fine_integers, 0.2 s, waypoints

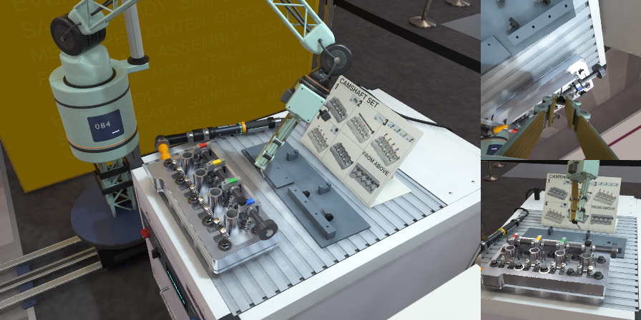R 789 311 236, -2 -61 -79, 74 -54 40, 24. Camera 1572 -217 995, -67 39 -63, 50 87 0
78916,31138,23645,23113,10078,-3739,2425

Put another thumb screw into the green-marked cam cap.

77746,28109,24249,20748,12673,-5786,0
